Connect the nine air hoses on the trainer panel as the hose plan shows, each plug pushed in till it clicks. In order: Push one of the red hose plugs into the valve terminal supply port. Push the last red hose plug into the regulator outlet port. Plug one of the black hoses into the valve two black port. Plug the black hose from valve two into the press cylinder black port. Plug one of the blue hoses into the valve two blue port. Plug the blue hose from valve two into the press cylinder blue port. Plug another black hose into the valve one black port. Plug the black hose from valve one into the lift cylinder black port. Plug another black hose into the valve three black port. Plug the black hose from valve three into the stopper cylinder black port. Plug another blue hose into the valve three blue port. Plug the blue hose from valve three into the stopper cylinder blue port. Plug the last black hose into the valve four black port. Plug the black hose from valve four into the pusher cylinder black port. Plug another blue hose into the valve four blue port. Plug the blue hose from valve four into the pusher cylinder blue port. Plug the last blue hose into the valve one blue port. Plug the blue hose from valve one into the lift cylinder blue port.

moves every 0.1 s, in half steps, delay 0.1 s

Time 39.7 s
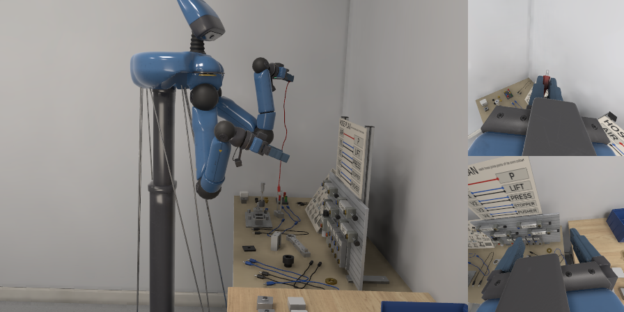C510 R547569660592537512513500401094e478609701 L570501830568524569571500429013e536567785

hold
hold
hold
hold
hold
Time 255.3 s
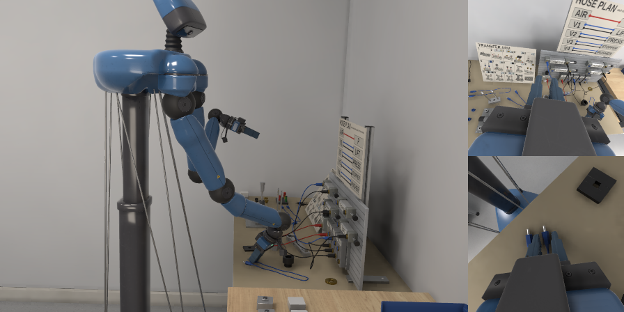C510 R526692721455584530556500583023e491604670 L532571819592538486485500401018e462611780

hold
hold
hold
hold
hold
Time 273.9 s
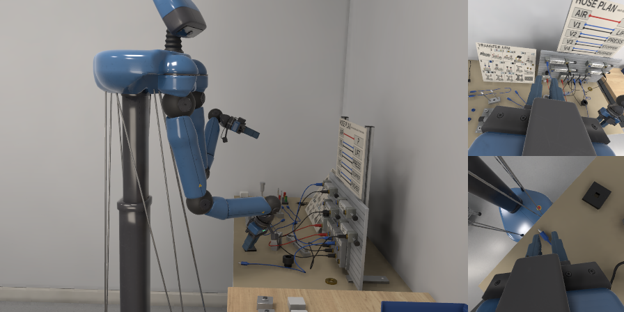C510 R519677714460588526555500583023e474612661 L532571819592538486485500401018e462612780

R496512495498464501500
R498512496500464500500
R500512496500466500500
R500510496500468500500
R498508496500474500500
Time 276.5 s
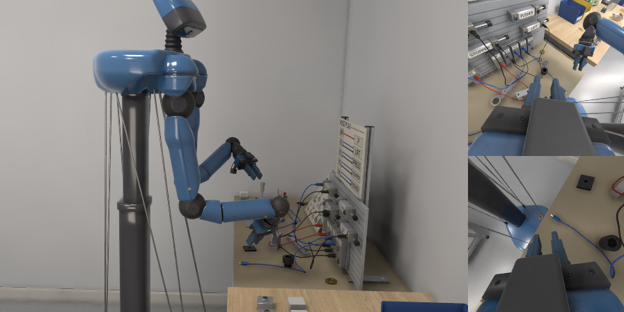C510 R522661690462577551580500560023e465614651 L530612760548552429417500444023e449614751

R510468466506534504500 L490544425506536504500
R509470464506534504500 L490546425506536504500
R511470463508536503500 L489546427506536504500
R511468463508536503500 L489546427507536501500
R512468465508534503500 L491546427506536499500
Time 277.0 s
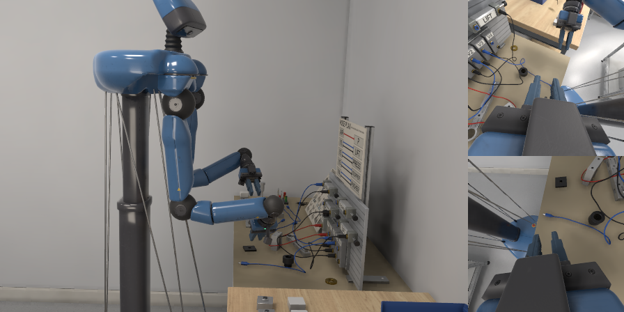C510 R526651679482572568597500525023e456615649 L527627736516558420402500480023e446614754

R509468464510534502500 L492546428507536501500
R511468463509536500500 L493544430507536501500
R513468463509536500500 L491544431506536499500
R511466459509534500500 L491542436507536496500
R509458451508534498500 L489540445507536496500
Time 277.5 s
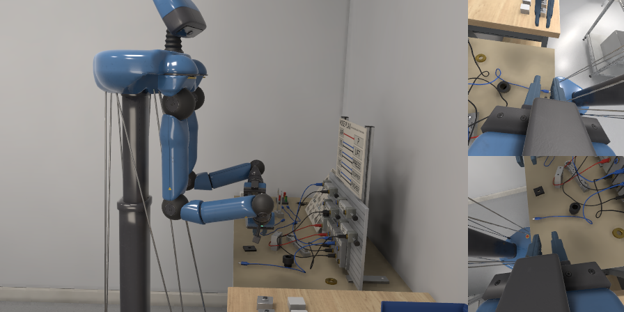C510 R529643670504566575600500495023e451615650 L524639718490563423401500512023e451615757

R509448445508536498500 L486536453508536498500
R507440437508536498500 L483532461508536498500
R505434433505536497500 L481532467505536497500
R505430428505536497500 L481532469505536496500
R504430427507534496500 L481530469506536495500
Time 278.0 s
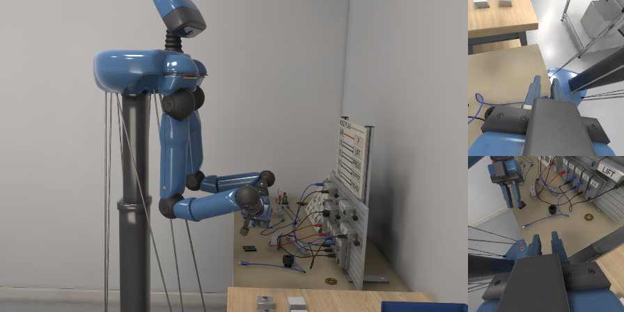C510 R531628653531560574592500461023e448615652 L519649705466568435411500546023e460615756

R506430426507534496500 L480530468506536495500
R504430427507536496500 L480532468505536496500
R503430425506536495500 L481532469505536496500
R502432423505536496500 L483532470506536495500
R502434421505534493500 L483532470505536493500
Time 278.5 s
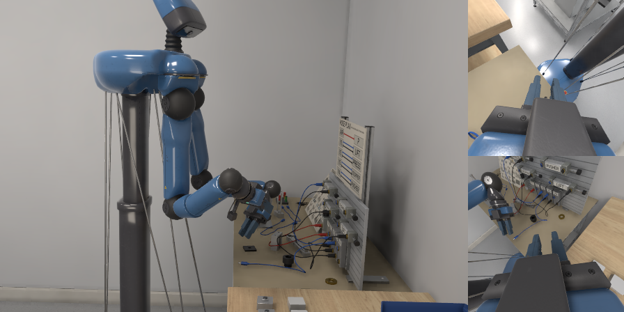C510 R532608633557554562573500432023e453615650 L514659696449573454433500574023e469614752

R499434420505534493500 L482530469504536494500
R495434418505536493500 L482530469504534494500
R495436418505536491500 L483532470503534492500
R495436418504536489500 L483532470501536493500
R493436417504534489500 L485532469501536493500
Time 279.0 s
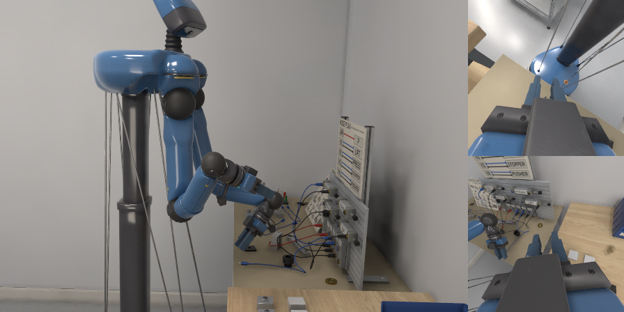C510 R531588608580546539543500410023e458614638 L509669687441578479466500594023e477611742

R493438417505534491500 L485532469501536493500
R494440420503534492500 L485530469501536493500
R495450436501528493500 L487530469500536491500
R495464453501520493500 L488530470500534491500
R496482478500510496500 L489524477499528494500
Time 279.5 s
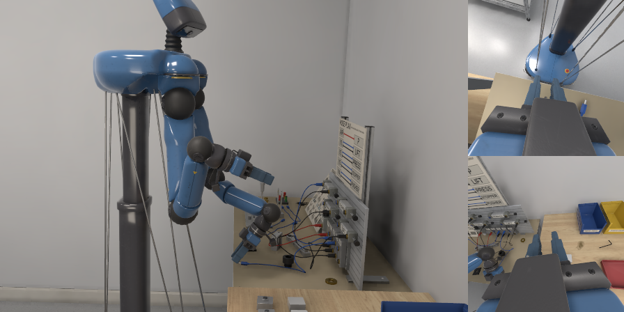C510 R530573587591539515516501401023e460612627 L505678678443582500500500600023e483606730

L492516484500520496500
R501498502 L496508491
L499502498499502498500
hold
hold
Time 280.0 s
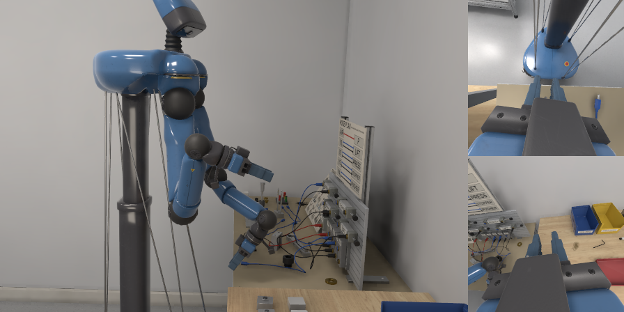C510 R529571585592537512513500401023e460612626 L503681675446584507513500599023e484604726

B500501500
B501510500
B503524500
B505537500
B505540500
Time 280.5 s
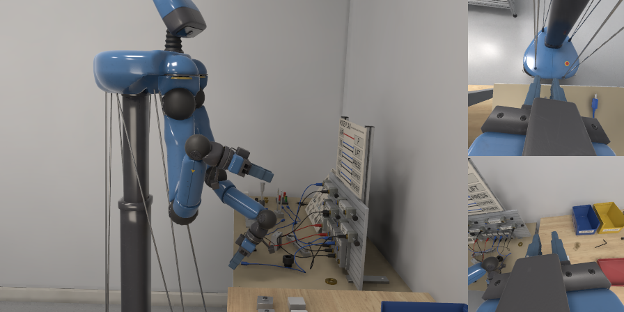C510 R530572588592537512513501401023e461612631 L504681679446584508513499599023e484604731

B504535500
B502521500
B503510500
B509513500
B518525500
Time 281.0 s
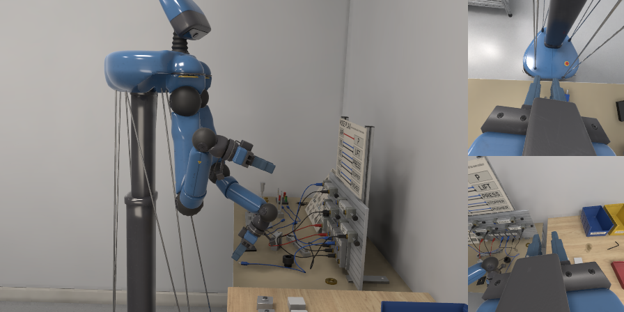C510 R532570609592538512513499401023e463612647 L506681698446584506513501599023e486605747

B523534500
B524536500
B520532501
B512520501
hold
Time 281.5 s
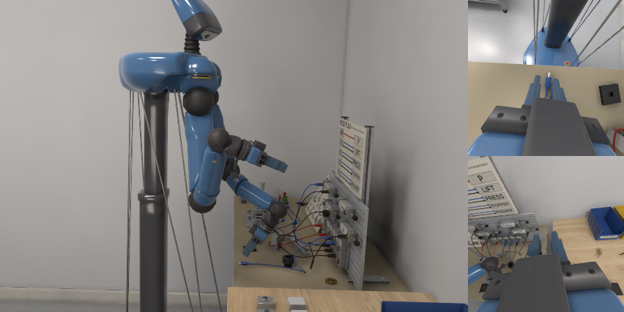C510 R545571624592538512513500401023e475612663 L518681713446584506513501599023e498604763

hold
hold
hold
hold
L508500516
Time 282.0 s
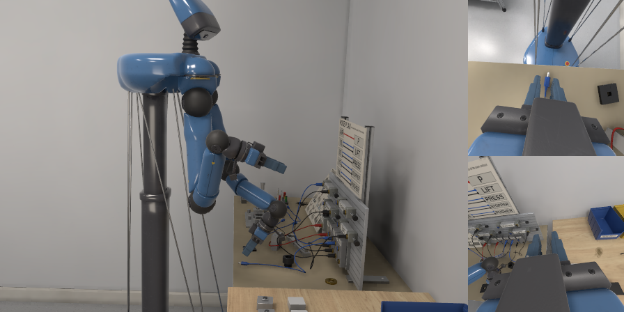C510 R543572620592537512513501401023e475612664 L517681710446584508513499599023e498604763

hold
hold
hold
hold
L495518498 B500500500
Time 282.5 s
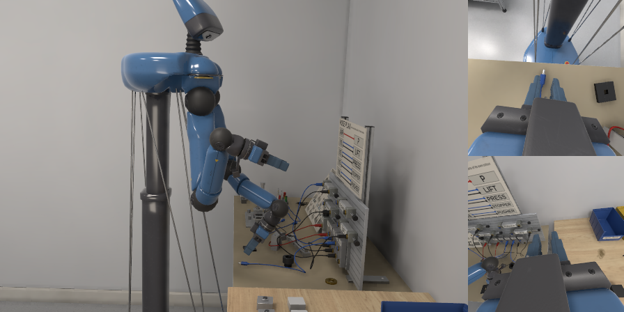C510 R545571624592537512513500401023e476612664 L518681713446584507513500599023e499604764

L492534502500498500500
L493538504
L498534501
L498530496
L498524496
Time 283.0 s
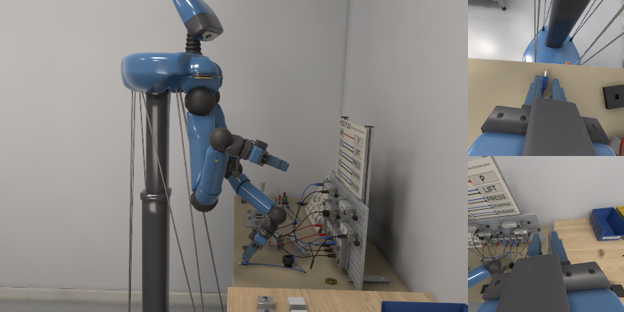C510 R545571624592538512513500401023e476612664 L517689713446584506512500599023e501602761

L499514498
hold
L503498501500500500500
L501498502500500500476
hold
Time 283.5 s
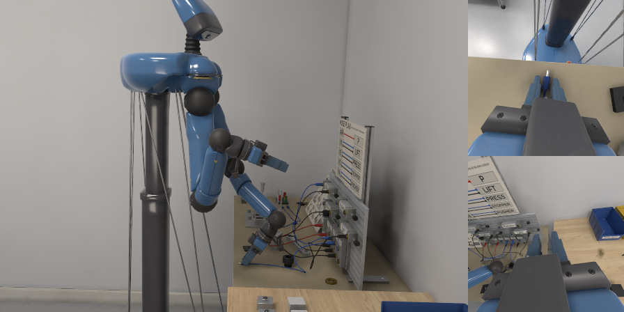C510 R545571623592537512513500401023e476612664 L517692713446584507512500599023e503601759

hold
hold
hold
hold
hold
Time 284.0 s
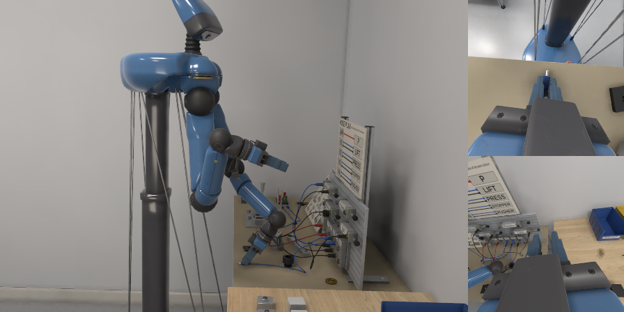C510 R545571623592537512513500401023e476612664 L517692713446584507512500599013e502601759

hold
L500476500
L501448497500498500500
L504422494500492500500
L507406488501484502500
